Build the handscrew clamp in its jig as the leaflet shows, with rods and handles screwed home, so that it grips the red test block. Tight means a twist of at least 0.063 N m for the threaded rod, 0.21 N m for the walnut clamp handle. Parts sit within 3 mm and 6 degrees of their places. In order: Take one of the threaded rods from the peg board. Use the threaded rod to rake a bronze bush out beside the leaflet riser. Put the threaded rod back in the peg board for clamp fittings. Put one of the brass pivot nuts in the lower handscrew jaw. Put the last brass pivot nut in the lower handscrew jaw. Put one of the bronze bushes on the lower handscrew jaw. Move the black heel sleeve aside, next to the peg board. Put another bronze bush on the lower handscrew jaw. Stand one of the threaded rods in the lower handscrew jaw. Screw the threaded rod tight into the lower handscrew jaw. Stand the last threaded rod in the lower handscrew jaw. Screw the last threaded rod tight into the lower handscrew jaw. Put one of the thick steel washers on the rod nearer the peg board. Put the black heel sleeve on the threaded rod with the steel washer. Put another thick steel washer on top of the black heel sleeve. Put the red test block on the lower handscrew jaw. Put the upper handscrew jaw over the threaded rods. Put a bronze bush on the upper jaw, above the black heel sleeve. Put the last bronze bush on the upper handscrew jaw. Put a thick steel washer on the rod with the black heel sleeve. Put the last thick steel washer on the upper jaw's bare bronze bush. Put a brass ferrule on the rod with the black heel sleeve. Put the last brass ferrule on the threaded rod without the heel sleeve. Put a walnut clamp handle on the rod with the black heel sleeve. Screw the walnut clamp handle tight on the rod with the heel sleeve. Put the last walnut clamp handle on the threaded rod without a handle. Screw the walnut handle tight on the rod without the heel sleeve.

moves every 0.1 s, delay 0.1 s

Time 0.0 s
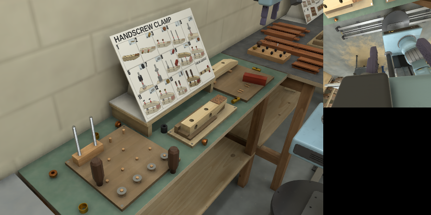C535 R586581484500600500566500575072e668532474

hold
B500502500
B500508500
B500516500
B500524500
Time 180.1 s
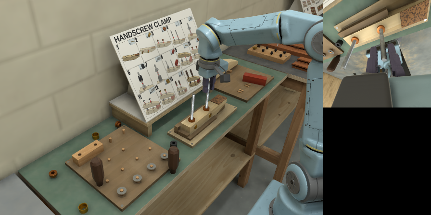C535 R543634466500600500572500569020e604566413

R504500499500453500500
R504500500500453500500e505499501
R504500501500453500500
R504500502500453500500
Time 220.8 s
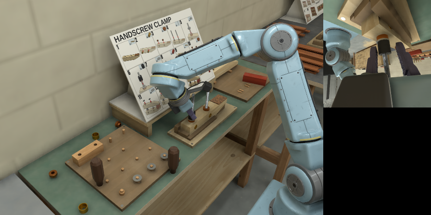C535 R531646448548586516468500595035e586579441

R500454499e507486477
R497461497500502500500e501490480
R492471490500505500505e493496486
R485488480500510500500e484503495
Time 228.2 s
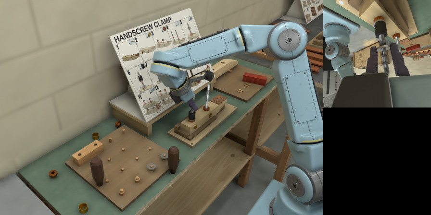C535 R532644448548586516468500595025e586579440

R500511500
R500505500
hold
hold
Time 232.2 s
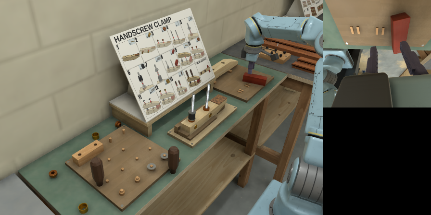C535 R601649528503600499545499589043e635587455

R512517516501505503500
R505509507
hold
hold
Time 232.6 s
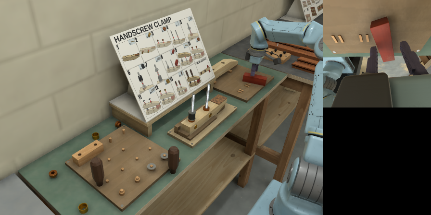C535 R606655534500600500551500586043e639593460

hold
R504503496500495500500
R508508493500491500500e511501496
R507514495e511504500
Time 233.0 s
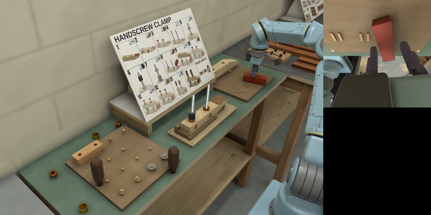C535 R607656532500600500546500589043e639592459

R502519498e507506504
R501516500
R501510501
R500505501
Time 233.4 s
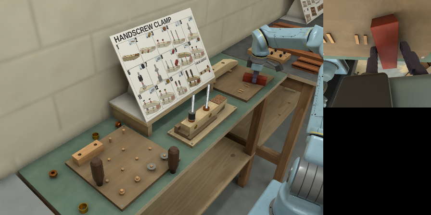C535 R608663532500600500544500590043e643595460

R500502501
hold
hold
R500500500500499499460
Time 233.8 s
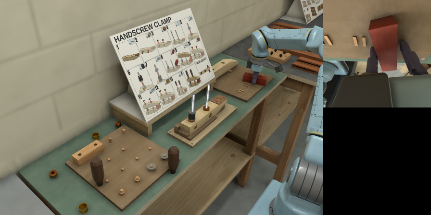C535 R608664532500600500544500590043e643595460

R500500500500499499460
R500500500500500500460
R500500500500500501467
R500500500
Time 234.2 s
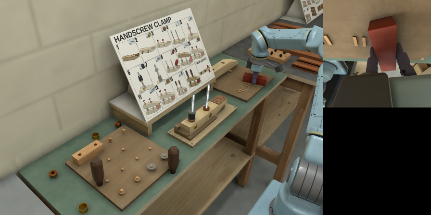C535 R608664532500600500543500590031e643595460

R500500500500500500500
hold
hold
R497489497500501500500
R491479492
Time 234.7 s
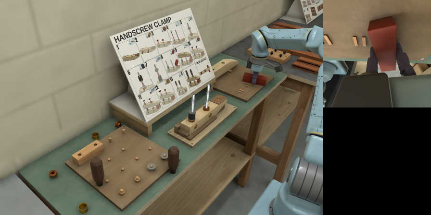C535 R608663532500600500543500590031e643595460

R479479480500503500500
R470488469500505500500e490482483
R466491464500505500500e489482482
R464491463500505500500e487482482
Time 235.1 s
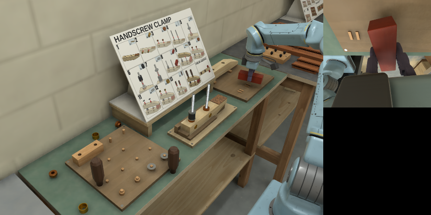C535 R596655520500600500549500587031e638586452

R463491464500505500500
R464492464499506500500
R465492465500506500500
R464491464500505500500e483487483
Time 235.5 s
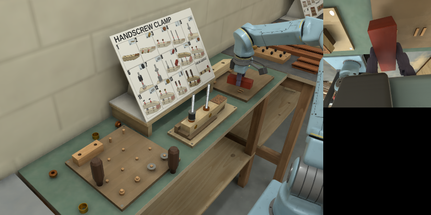C535 R582652507500600500555500583031e632580446

R464491463500505500500e484488484
R465492464500505500500e482489484
R464491464500505500500e481490484
R466493466500505500500e482492487
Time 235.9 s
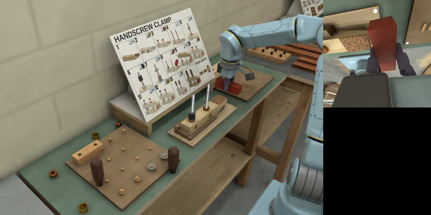C535 R566648491500600501562499579031e625575438

R476502475500504500500
R485510486
R494508495
hold
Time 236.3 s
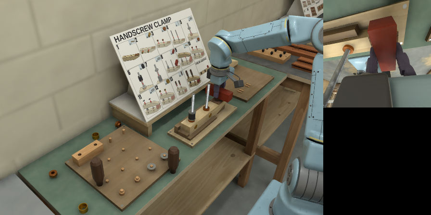C535 R556650481500600500565499576031e619573435

hold
R500500500
R501501500
R502503500500501500500
R503505499
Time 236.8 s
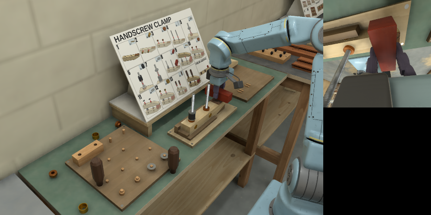C535 R556650481500600500565500576031e619573436

R503506499
R501506500
hold
hold
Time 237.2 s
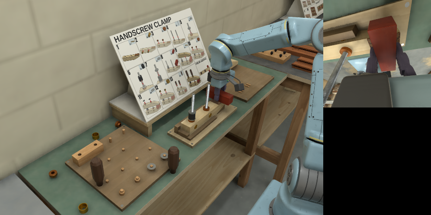C535 R557652481500600500566500575031e619573436

R500503500500500500514
R500503500500500500506
hold
hold
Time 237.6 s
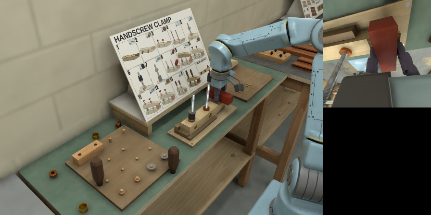C535 R557653481500600500566500575037e619573436

R500500500500500500506
R499500499
R498497498
R499484499
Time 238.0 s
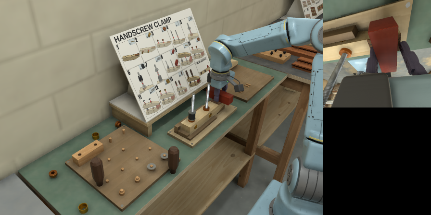C535 R557653481500600500566500575043e619573436

R501471502500498500509
R506468513500489500500
R512472527499480500500e511507513
R516481540499473500500
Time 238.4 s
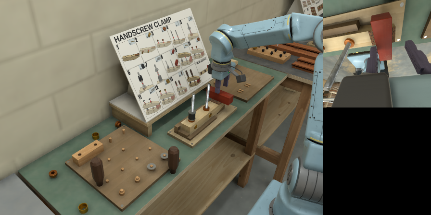C535 R558641484500600501557499582052e621573435

R517487549500468501500
R513495549500467500500
R510502546500467500500
R508508546500467500500
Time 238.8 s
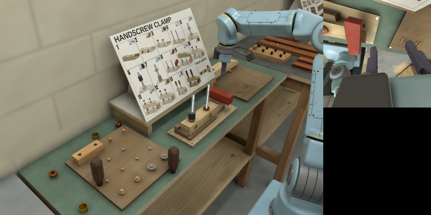C535 R565636502500600500520500598052e624579446

R509511548500467500500
R507512550500467500500e495530537
R507512551500468500500e491532536
R507513549500469500500
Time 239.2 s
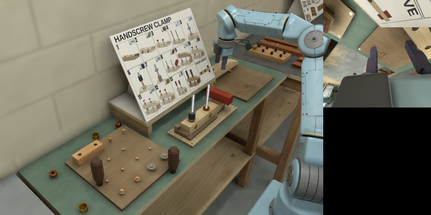C535 R568640523500600500470500595052e623590461

R507512545500470500500
R506515539500474500500
R504519531501480500500
R502514517501489500500
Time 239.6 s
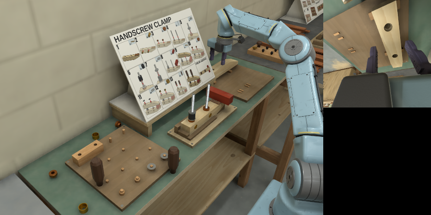C535 R572647542500600499432501573052e615604474

R501505506
hold
R501499500500500500500
R500500500
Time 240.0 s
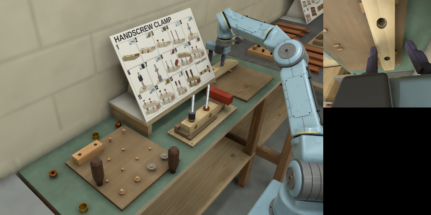C535 R573650547500600500425500566052e614607477

hold
R500501500
R502509499
R505520499501500500500
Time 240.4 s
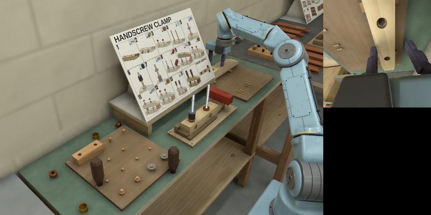C535 R573652547500600500425500566052e615607477

R504519499
R502519501
R499520503
R499521504499500499460
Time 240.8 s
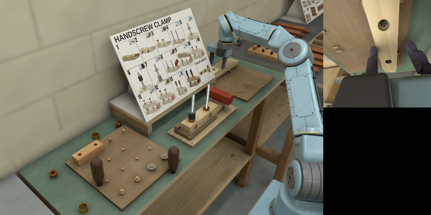C535 R574653546499600502425498566052e617607476

R499521504499500499460
R499521503498500499460
R500521502498500499461
hold
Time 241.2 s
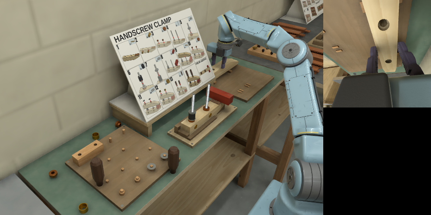C535 R573652546500600502425499566037e616607477

hold
hold
hold
R501509501498500499519e501506504
R501499501e498503502
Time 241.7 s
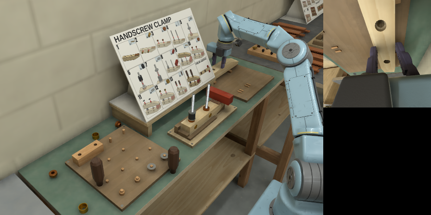C535 R573653546499600502425498566034e617607476

R503496500
R502494499500500499500
R501496499
hold
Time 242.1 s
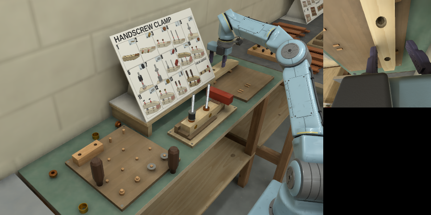C535 R574651546500600501425499566053e616607476

hold
hold
R502500498
R504500497500499500500
R504500498
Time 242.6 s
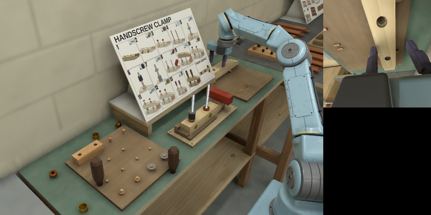C535 R575651546500600501425500566053e617606476

R501502499
R500511500
R500519500
R499518501
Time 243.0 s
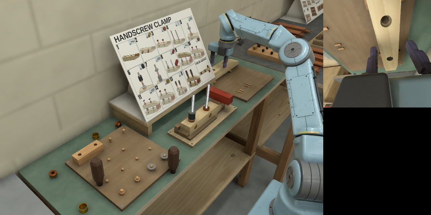C535 R575652546500600501424499565053e618606476

R498510501
R498505501
R499502501
hold
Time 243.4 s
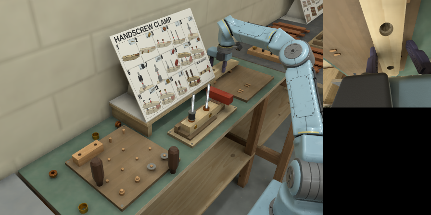C535 R575658546500600501424500565053e619608477

hold
R500500500500500500460
R500500500500500500460
R500500500500500500460
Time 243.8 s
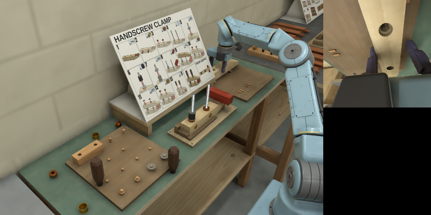C535 R574658546500600501424500565051e619608477

R500501500500500500460
hold
hold
hold
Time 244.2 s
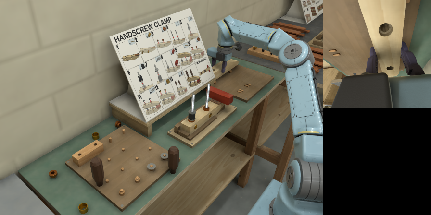C535 R574658546500600501424500565039e619608477

hold
R501488499
R505475495
R517471484e516481484
R529476474e532475477
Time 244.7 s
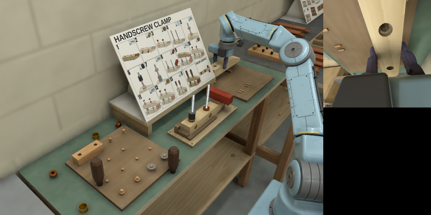C535 R576651544500600500424500565039e619606476

R535477469e537472471
R532478467
R525481468
R516480468
